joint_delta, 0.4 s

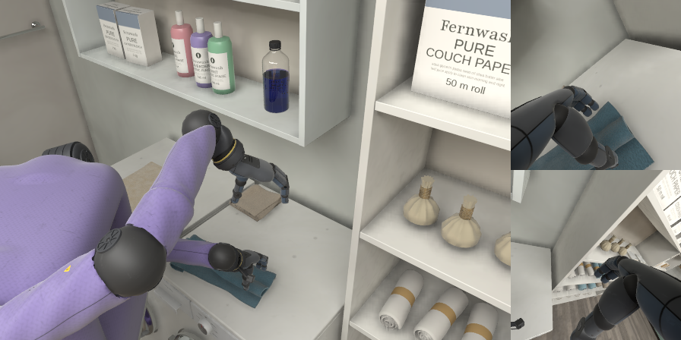R joints 119 -1 -91 76 -99 87 -103, 490 72 510, 0 0 -100, 100 0 0, 83, tips 17 -11 104, 26 92 107, 7 92 107. L joints 14 10 -26 96 -25 -95 77, 462 248 72, 4 4 -100, -57 -82 -6, 69, tips 17 2 105, 26 -83 106, 7 -83 106. Torso joints 497. Camera 478 -628 1062, 1 82 -57, 100 -4 -5

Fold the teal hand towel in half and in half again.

L511526460451529531557501t500500500i500500500m500500500
